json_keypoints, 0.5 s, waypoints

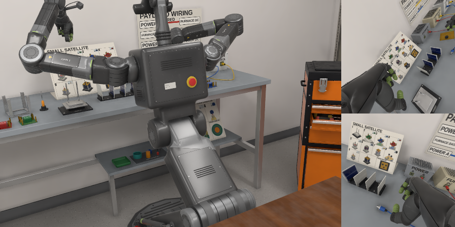R 449 -122 955, 1 41 -91, 100 -1 0, 18, tips 17 23 107, 17 71 108, 7 43 74, -10 40 66, -21 39 59. L 450 315 1137, 0 0 -100, -92 40 0, 18, tips 17 -24 107, 17 -70 108, 6 -43 74, -10 -40 66, -22 -39 60. Base. Camera -1267 658 1341, 84 -43 -33, -46 -88 -4
{"right": {"points": [448.7, -171.0, 1064.1, 430.2, -121.7, 954.5, 468.7, -121.9, 954.7], "thumb": [16.7, 23.4, 106.6], "index": [16.8, 70.6, 107.5], "middle": [6.5, 43.2, 74.1], "ring": [-10.1, 40.3, 65.7], "little": [-21.5, 38.6, 59.4]}, "left": {"points": [450.1, 315.1, 1256.8, 432.4, 322.2, 1136.8, 467.3, 306.9, 1136.8], "thumb": [17.1, -23.5, 106.7], "index": [17.1, -69.9, 107.7], "middle": [6.0, -43.4, 74.0], "ring": [-9.6, -40.3, 65.9], "little": [-21.7, -39.1, 59.9]}, "base": [0.0, 0.0, 0.000]}

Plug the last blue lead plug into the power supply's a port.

{"right": {"points": [448.5, -172.8, 1063.9, 429.8, -123.3, 954.5, 468.8, -123.5, 954.6], "thumb": [16.6, 23.2, 106.5], "index": [16.8, 71.2, 107.4], "middle": [6.5, 43.4, 72.7], "ring": [-10.1, 40.1, 64.8], "little": [-21.3, 39.2, 59.2]}, "left": {"points": [449.5, 313.6, 1257.5, 431.4, 321.0, 1137.5, 467.0, 305.4, 1137.5], "thumb": [17.2, -22.9, 106.4], "middle": [6.5, -43.6, 74.3], "ring": [-9.6, -40.3, 66.0], "little": [-21.5, -39.1, 60.0]}, "base": [-0.8, 23.4, 0.001]}
